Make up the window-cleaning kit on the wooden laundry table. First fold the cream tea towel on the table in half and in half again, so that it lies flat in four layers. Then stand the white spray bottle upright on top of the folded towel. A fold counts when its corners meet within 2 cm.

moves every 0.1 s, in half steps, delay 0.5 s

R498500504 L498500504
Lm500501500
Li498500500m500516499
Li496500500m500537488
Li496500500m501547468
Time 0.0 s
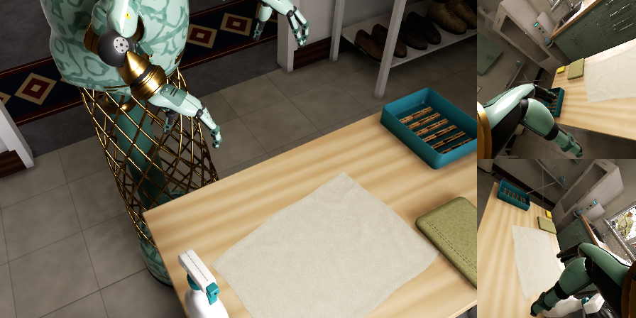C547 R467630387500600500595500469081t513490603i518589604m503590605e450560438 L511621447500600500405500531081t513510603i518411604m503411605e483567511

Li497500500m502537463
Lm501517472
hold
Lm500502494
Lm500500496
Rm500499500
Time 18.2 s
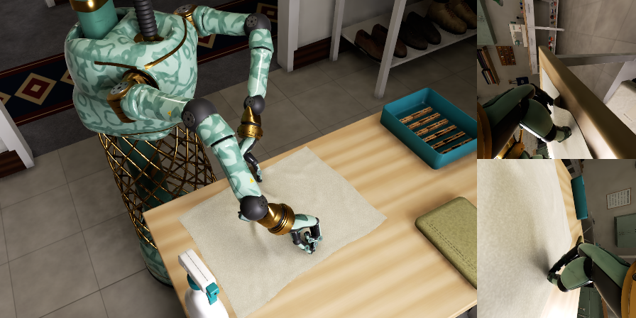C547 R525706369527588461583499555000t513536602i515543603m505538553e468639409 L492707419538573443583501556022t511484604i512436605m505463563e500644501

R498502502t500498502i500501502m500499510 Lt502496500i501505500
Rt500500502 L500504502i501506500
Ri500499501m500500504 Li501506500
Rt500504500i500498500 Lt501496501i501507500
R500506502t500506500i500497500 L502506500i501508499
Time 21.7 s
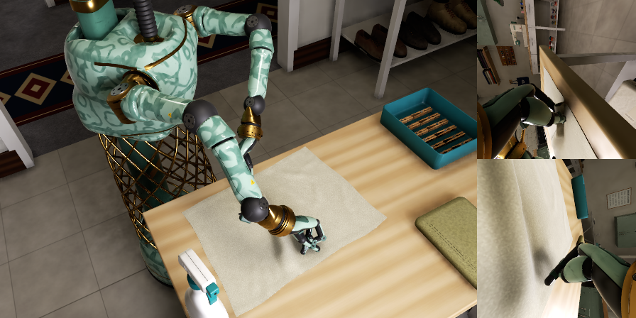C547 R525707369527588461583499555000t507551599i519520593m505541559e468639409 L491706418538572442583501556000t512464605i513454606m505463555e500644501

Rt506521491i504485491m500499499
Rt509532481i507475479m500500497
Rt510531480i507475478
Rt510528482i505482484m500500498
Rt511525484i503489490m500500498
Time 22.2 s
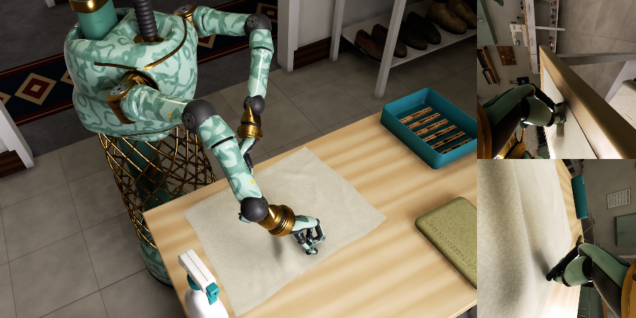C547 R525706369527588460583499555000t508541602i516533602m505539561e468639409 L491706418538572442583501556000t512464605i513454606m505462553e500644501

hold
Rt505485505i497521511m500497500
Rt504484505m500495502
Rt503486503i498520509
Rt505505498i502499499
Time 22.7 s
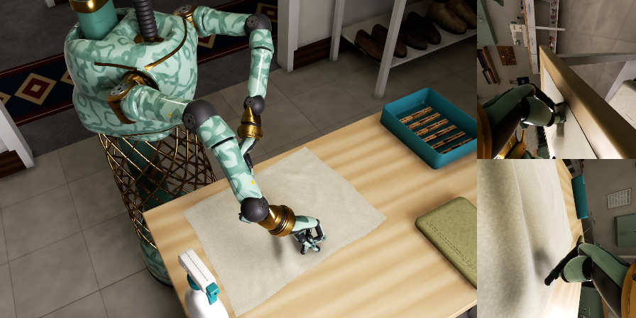C547 R525707369527588461583499555000t507551599i518521595m505543559e468639409 L491706418538572442583501556000t512464605i513454606m505462553e500644501

Rt507523489i505483488m501499499
Rt510533481i508473478m501500497
Ri506478481
Rt510527483i504485487m500500498
Ri503488489m500500499
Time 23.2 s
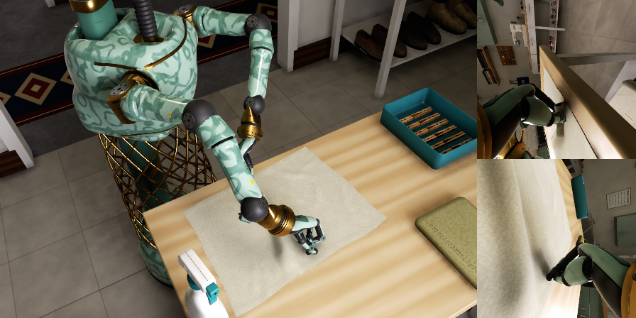C547 R525706369527588460583499555000t507542601i516533602m505539560e468639409 L491706418538572442583501556000t512464605i513454606m505462553e500644501

Rt505487505i497522511m500498499
Rt504485505m500496501
Rt503485504i498520510m500495502
Rt505507496i503495498m500498500
Rt508526486i506480486m500499498
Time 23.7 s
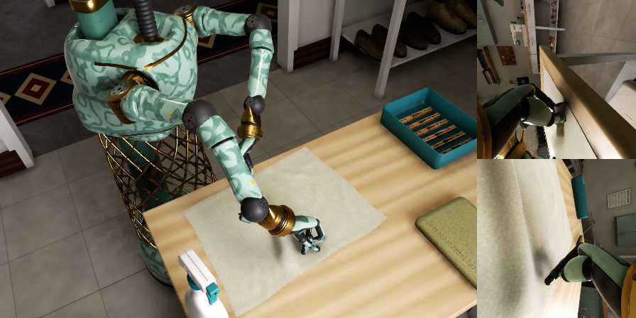C547 R525707369527588461583499555000t507552599i518522595m505543559e468639409 L491706418538572442583501556000t512464605i513454606m505462553e500644501

Rt509533481i507474478
Rt510529482i507478480m500500498
Rt510525484i504487488m500500498
Rt510525484i502490491m500500499
Rt504487505i496523513m500499500
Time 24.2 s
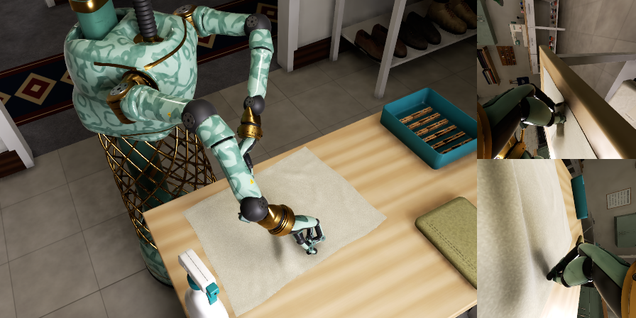C547 R525706369527588461583499555000t507546600i516530600m505539560e468639409 L491706418538572442583501556000t512464605i513454606m505462553e500644501

Rt504484505i497522512m500496501
Rm500495502
Rt505509496i503495497m500497501
Rt508527486i506480486m500499499
Rt509533480i507474478m500500497
Rt510530481i506478481
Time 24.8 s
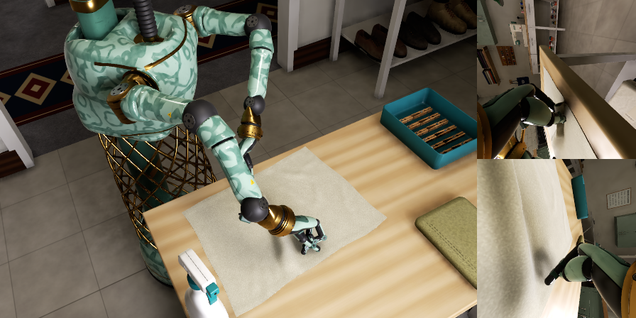C547 R525706369527588461583499555000t507546601i516529600m505542559e468639409 L491706418538572442583501556000t512464605i513454606m505462553e500644501

Rt510526483i504486487m500500498
Rt511524485i503489490m500499499
Rt505488505i497522512
Rt504484504m500496501
Rm500495502
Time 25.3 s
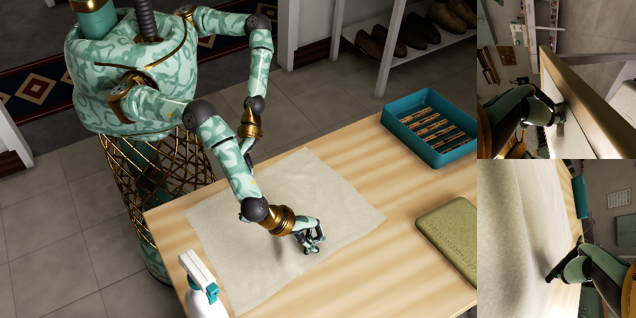C547 R525707369527588461583499555000t507551599i518521595m505541559e468639409 L491706418538572442583501556000t512464605i513454606m505462553e500644501

Rt505508496i503495497m500497501
Rt507526487i506480485m500499499
Rt509533481i507474478m500500497
Rt510529482i506479481
Ri504488489m500500498
Rt510525484i502489490m500499499 L500500502500500500500
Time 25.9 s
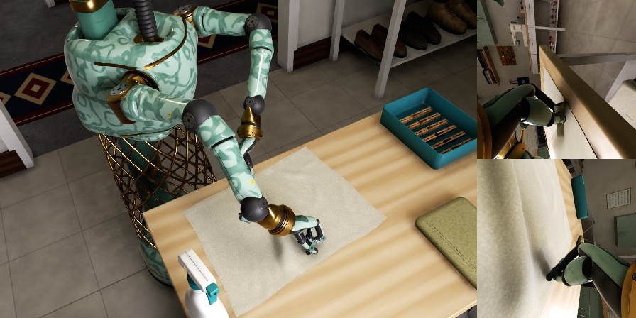C547 R525706369527588461583499555000t507543601i516532602m505539560e468639409 L491706418538572442583501556000t512464605i513454606m505462553e500644501

Rt505486505i497523512m500498500
Rt504484505m500496501 Li509539473
Rm500495502 L496500504
Rt508527481i507480483m500498500
R498498504t507525486i505479484 Lt505466480i508536478
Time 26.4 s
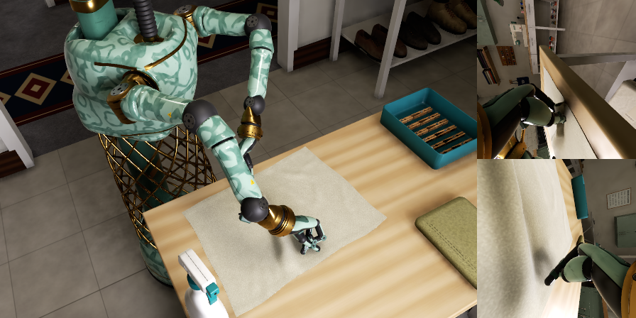C547 R525707369527588461583499555000t507552599i518521594m505543559e468639409 L492706418537572442583501556000t512464605i514454606m505462553e500644501

R498492504t503502499i501500500m500499500 Lt502489495i503515494m500501504
R498486504t501466508i496538514m500497502 Lt500522501i499486501m500500506
R498482504t500450505i499557513 Lt500535500i498468499m500501508
R498482504t504454504i499550507 Lt498540498i497464498m500501506
R498482504t504471499i496529499m501499501 Lt499525498i496463495
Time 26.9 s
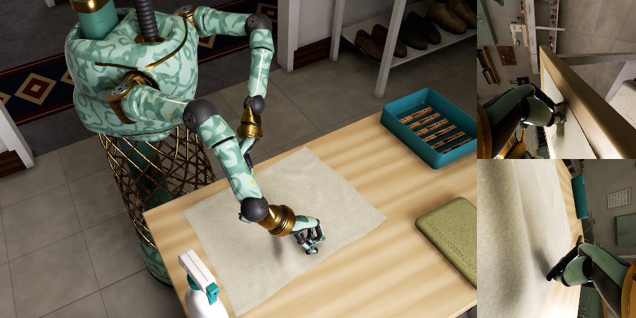C547 R525706369527588461583499555000t508551598i518520593m505540560e468639409 L491706418537573442583501556000t512465605i514454606m505462553e500644501

R498482504i497511498 Lt500512498i498482496m500500502
R498484504 Lt501505499i499497500
R496486504t502499500i498501499 Li500506502
R496486504t501500500 Lt501501499i501507502
R498488504 Lt501499500
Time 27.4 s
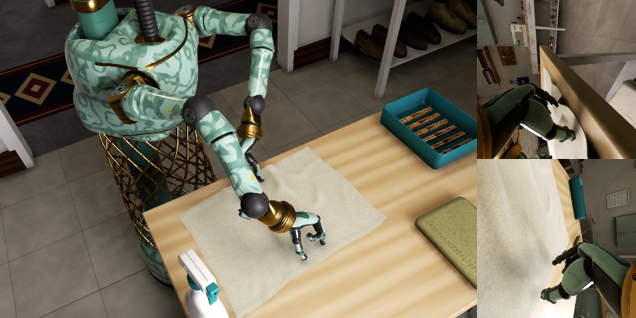C547 R525702369527588461583499555042t510503605i516577607m505537562e468636410 L491706418537573442583501556046t512500605i513421605m505464562e500644501

R498490504 Lt500497500
R498490504 L500498504t500497501
R498492504 L500492504
R498492504 L500482504
R495492506 L500472502
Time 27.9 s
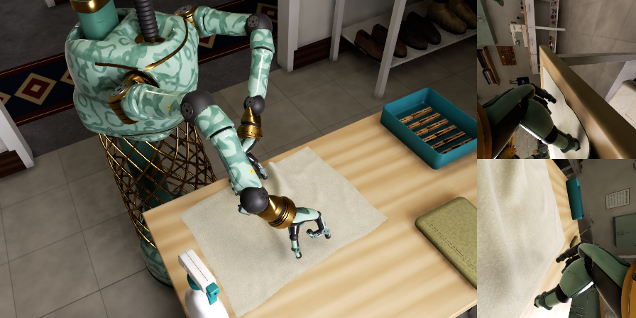C547 R525698369527588461583499555048t513498604i513580606m506537562e467634411 L491706418538573442583501556050t513504604i513420605m505463562e500643501

R495492506 L498466502502500500500
R498494504 L498466504
R498496504 L498472504
R498496504 L498478502
L498486502
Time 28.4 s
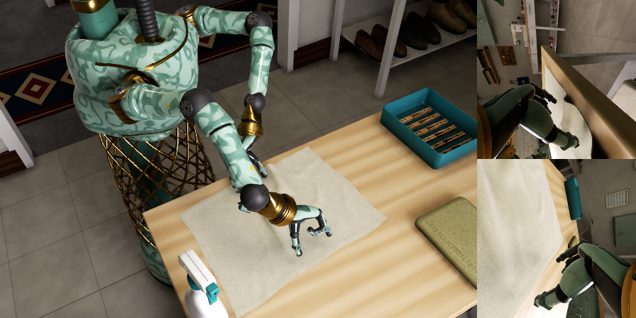C547 R525696369527588461583499555048t513498604i513580606m506537562e467632411 L492703418538573442583501556047t513501605i513420605m505463562e500640501

hold
hold
hold
R492518503500502500500t500506501i500496500 L505518513498502500500t500495500i500506500
R487536505500504500500t500504501 L508536521498504500500t500497500i500504500
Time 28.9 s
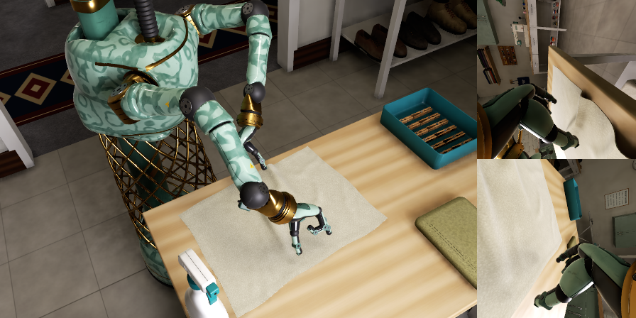C547 R525695369527588461583499555048t513498604i513580606m506537562e467632412 L492696418537573443583501556047t513501605i513420605m505463562e498634502

R491540505500504498500t500501500i500501500 L508540519500504500500t500485501i501515501m500500498
R494534503t500509500i500493501m500500499 L503534512t500499500i500500501m499500500
R494526503t500501500i500499500m499500500 L499524506500502500500i500498500m500500501
R496516504t500508500i500490500m500500499 L498516502m500500501
Rt500497500i500502499m500500501 L498508502
Rt500506500i500495500m500500499 L498502504
